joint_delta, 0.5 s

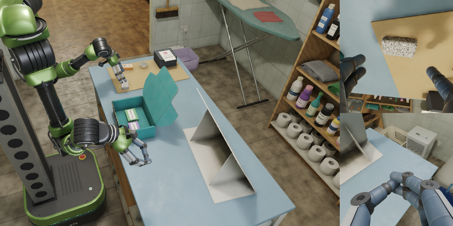R joints 72 12 133 61 -106 83, 355 -618 244, 54 -54 -65, -71 -71 0, 0, tips 0 -2 144, 12 -2 143, -12 -2 143. L joints -25 -2 130 -40 -107 -89, 474 107 85, 38 -20 -90, 26 96 -10, 100, tips 0 59 146, 12 -58 147, -12 -58 147. Torso joints 569. Base. Camera 162 -1158 1025, 32 65 -69, 92 -40 6

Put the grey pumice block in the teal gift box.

R501499499501501499500t500521486i500489494m500487493 L496463442513559567478t500486500i500512500m500512500 B500500500
